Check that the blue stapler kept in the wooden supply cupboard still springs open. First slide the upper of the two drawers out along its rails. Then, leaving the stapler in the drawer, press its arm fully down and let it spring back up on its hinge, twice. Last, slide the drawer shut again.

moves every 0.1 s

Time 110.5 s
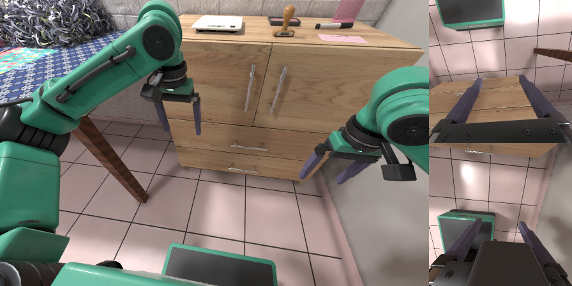C548 R567588298500600500599500485080e608560244 L477574328500600500401500515080e418546295

R500499499 L500499499500500500494
L502502501500499499500
L506505503501496497487e499500499
L512512506501492494500e497498498
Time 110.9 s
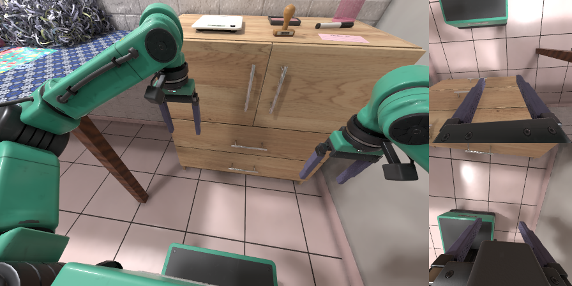C548 R567588298500600500599500485080e608559244 L479575329503600501401503511067e418545295

L519519510501488491494e497500498
L525525514502484488500
L531529516502481485494
R499499500 L535531517502479484500
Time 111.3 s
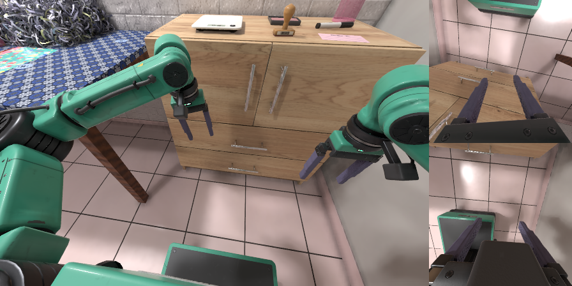C548 R567588298500600500599500485080e608559244 L489585335518598504402518490055e417548295

L535532518503479484493
L534533519503479483500
L534533519503479483494
L533532519503479483500
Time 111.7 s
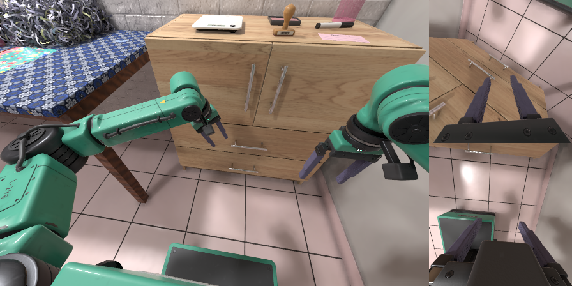C548 R567588298500600500599500485080e608559245 L506602344539590518420543458042e419558295

L533531519503479483500
L532532520503478484500e510524500
L532532519503478484500
L533531520503479483500
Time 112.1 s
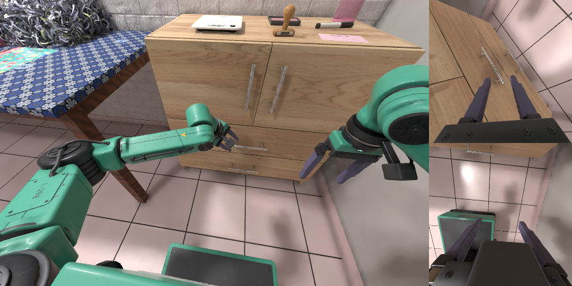C548 R567588298500600500599500485080e608559245 L520616353551579535449560438042e424568296

L533532520503479483503
L529530518503480484500
L525526515503482486496
L519519512503486489500e525532486
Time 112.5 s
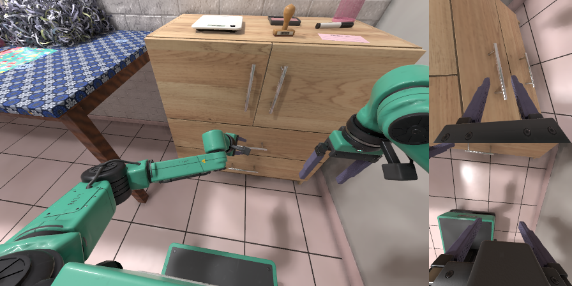C548 R567588298500600500599500485080e608559245 L531628360554568550478568430045e435584293

L512512508502491493500
L505507504501495496500e511515490
hold
L499500500501499499500
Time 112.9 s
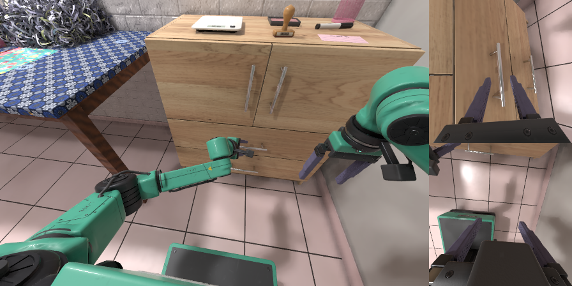C548 R567588298500600500599500485080e608560244 L534632362554564555489570430041e440591289

hold
hold
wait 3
L499498499
hold
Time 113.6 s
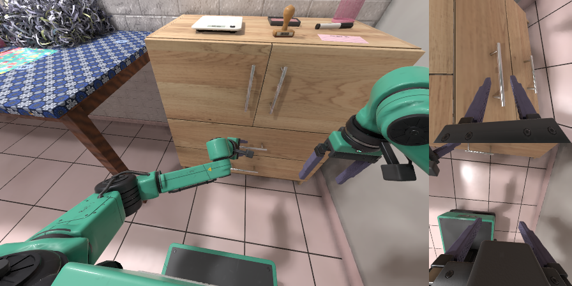C548 R567588298500600500599500485080e608560244 L534632362554563556490571430041e440591289

hold
L500499500
L502501501
L504503503
L507507508e515506498
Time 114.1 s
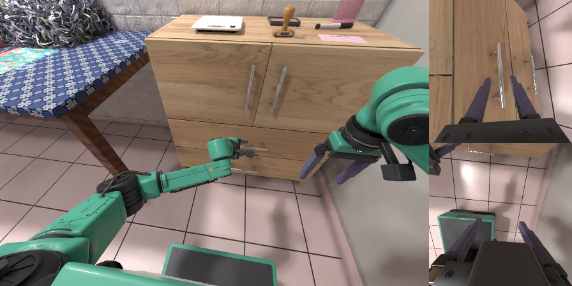C548 R567588298500600500599500485080e608560244 L535633363554563556490571430041e441591289

L510511511
L512514511
L511513511
L508509509
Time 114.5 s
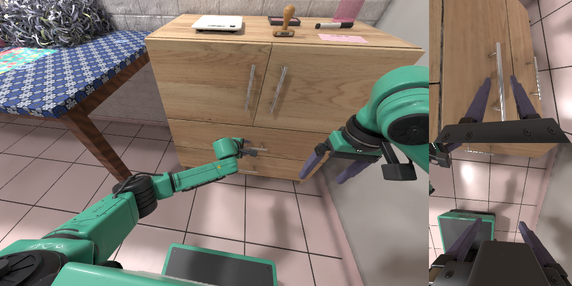C548 R567588298500600500599500485080e608560244 L540638368554563556490571430041e450592289

L504505505500500500460
L502502502
L501500501
hold
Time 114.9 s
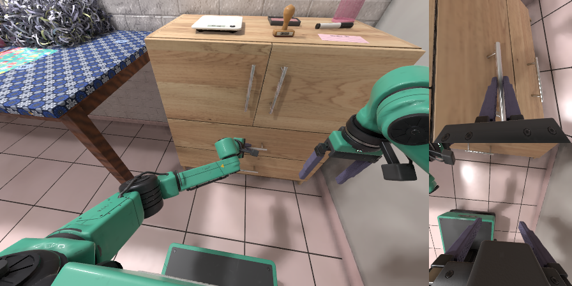C548 R567588298500600500599500485080e608560245 L541640370554563555489570430011e453592289

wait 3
L500499499
L499499495
L498499489
L497499480
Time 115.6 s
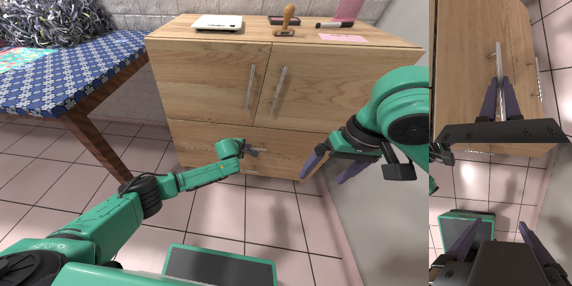C548 R567588298500600500599500485080e608559244 L541640368554563556490571430011e452593288

L496500469
R499498498 L495500460
L494500457
L494500454
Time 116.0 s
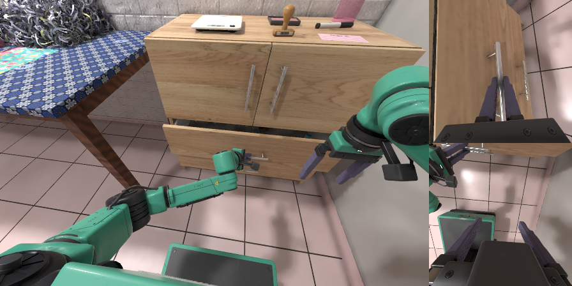C548 R567588298500600500599500485080e608559244 L539640353554563556489571430011e444599281

L493500450
R499499499 L493501448
L493501447
L492501447
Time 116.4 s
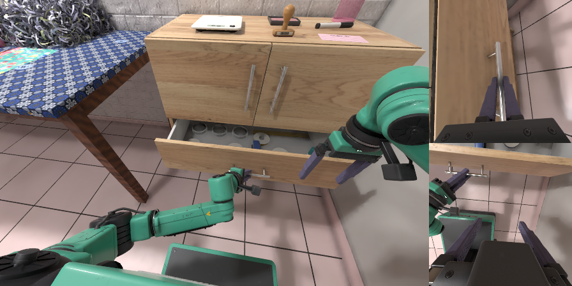C548 R567588298500600500599500485080e608559244 L535640330554563556490571430011e435606269

L492501446499501500500
L492501448
L493501451
L493501456
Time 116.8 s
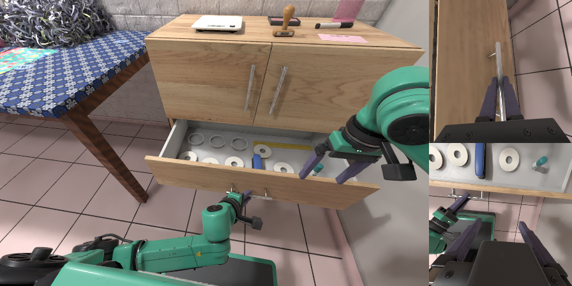C548 R567588298500600500599500485080e608560244 L532640308554563556490571430011e430609255

L494501463
L495501470
L496501478
L498501485
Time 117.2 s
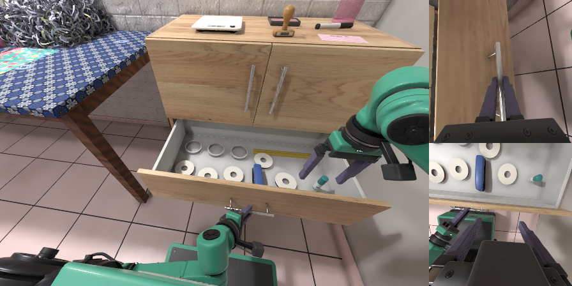C548 R567588299500600500599500485080e608560245 L530640296554563556490571430011e427609247

L498501491
L499501495
hold
hold
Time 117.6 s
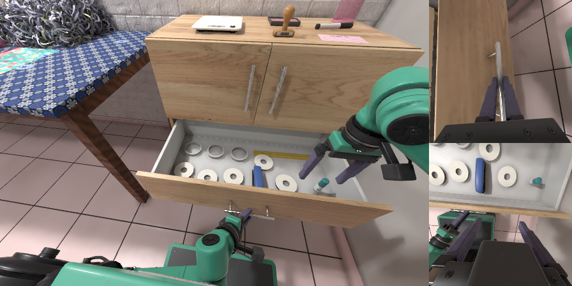C548 R567588299500600500599500485080e608560245 L530640294554563556489571430011e427609246

R496503503500497500464
R492508506499494501460e497502508
R486516511497489501460e495501513
R480523516497483502460e492502519
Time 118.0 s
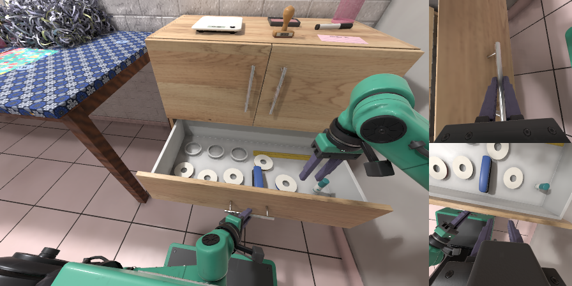C548 R564593301499600497600501494031e606561248 L530640294554563556489571430011e427609246

R476530520496479503500e490502523
R475535521496477503500e487503526
R475538521496475503500
R477541520496475503500
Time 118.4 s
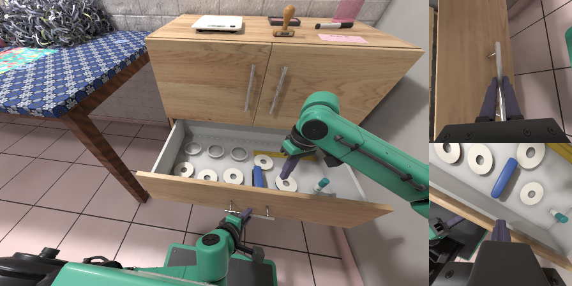C548 R552610312497599487594507533000e600563260 L530640294554563556489571430011e427609246

R479545518496477503500
R482547515497479503500e480516518
R486544512498484503500
R491538509499490502500
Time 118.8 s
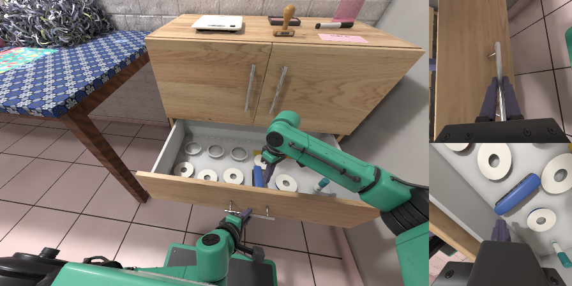C548 R546630318497598480582514556000e591570268 L530640294554563556489571430011e427609246

R494528506501495501500
R496518503
R498508501
hold
